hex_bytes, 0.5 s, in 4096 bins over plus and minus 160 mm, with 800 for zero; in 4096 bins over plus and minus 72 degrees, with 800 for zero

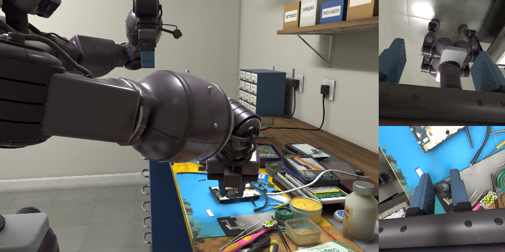R 87 273 633, 6 86 50, 99 0 -12, 25. L -133 43 1074, 0 100 0, 15 0 -99, 94. Camera 346, 0 23 97, 100 0 0

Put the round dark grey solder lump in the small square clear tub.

669CFA6F56F67FF9D2CD1800800800800800800000
